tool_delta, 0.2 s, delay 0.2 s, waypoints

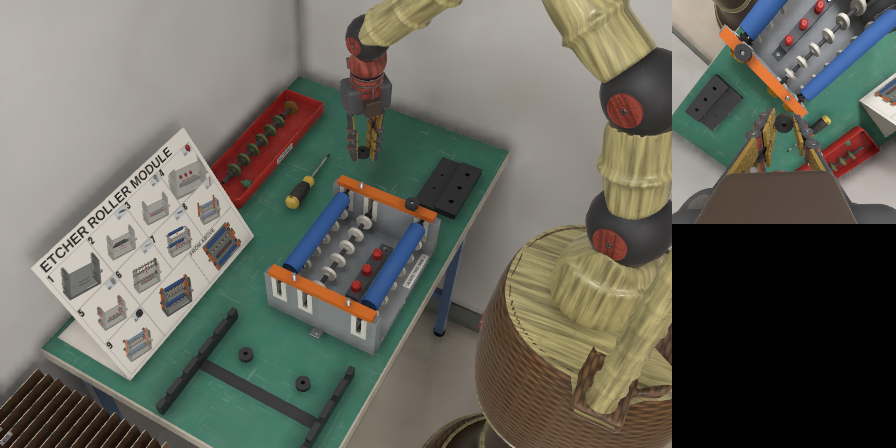R 61 1031 1081, 0 100 0, -94 0 -33, 27. Base. Camera 1232, 0 76 65, 100 0 0

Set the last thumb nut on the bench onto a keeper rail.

R523509496500500475491 B500500500
